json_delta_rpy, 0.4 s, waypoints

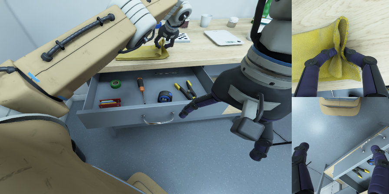R 284 11 258, 0 0 -100, 0 100 0, 126, tips 0 -74 146, 0 74 147. L 661 385 189, 31 44 -84, 56 -80 -20, 3, tips 0 8 145, 0 -11 146. Camera 99 50 496, 53 42 -74, 62 -79 0

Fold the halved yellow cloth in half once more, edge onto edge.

{"right": {"position": {"x": -0.3, "y": 0.2, "z": 0.0}}, "left": {"position": {"x": 5.5, "y": -4.0, "z": -6.8}, "rotation": {"roll": 0.0, "pitch": -0.2, "yaw": -0.1}, "grip": 0.00, "thumb": {"thumb_x": 0.0, "thumb_y": -23.5, "thumb_z": -14.2}, "index": {"index_x": 0.0, "index_y": 35.1, "index_z": -22.6}}}
